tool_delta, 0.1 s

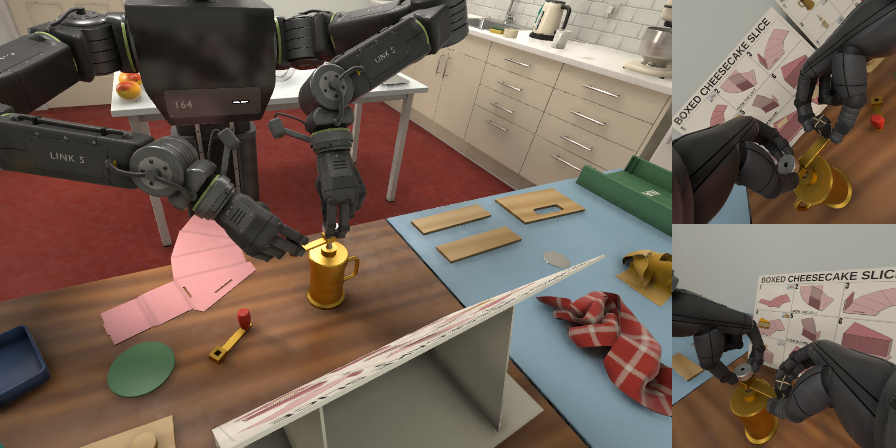R -42 359 446, 55 71 44, 63 0 -78, 23, tips 13 22 105, 20 57 105, 5 57 105, -8 34 56, -18 33 51. L 14 356 476, -1 100 2, -33 -2 94, 18, tips 12 -24 104, 20 -55 105, 5 -56 104, -9 -34 48, -18 -34 44. Base. Camera 1316, 4 59 80, 100 -7 0

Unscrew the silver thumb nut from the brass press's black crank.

R500500500500500500499t499500500i500500501m500500500r500501500l500501500 L500497500502500425485t503487496i499507498m500506498r500499499l500500500 B500500500
